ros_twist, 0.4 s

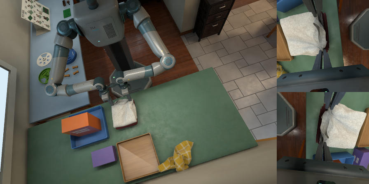R 531 -129 92, 29 0 -96, 96 -1 29, 4. L 534 24 92, 29 0 -96, -96 1 -29, 6. Base. Camera 1002 174 1244, -40 -5 -91, 23 96 -16

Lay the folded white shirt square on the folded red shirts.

right_twist: {linear: {x: -0.008, y: -0.001, z: -0.017}, angular: {x: 0.00, y: 0.00, z: 0.01}}
right_gripper: {position: 0.029}
left_twist: {linear: {x: -0.009, y: 0.001, z: -0.014}, angular: {x: -0.02, y: 0.00, z: 0.01}}
left_gripper: {position: 0.029}
cmd_vel: {linear: {x: 0.000, y: 0.000}, angular: {z: 0.000}}
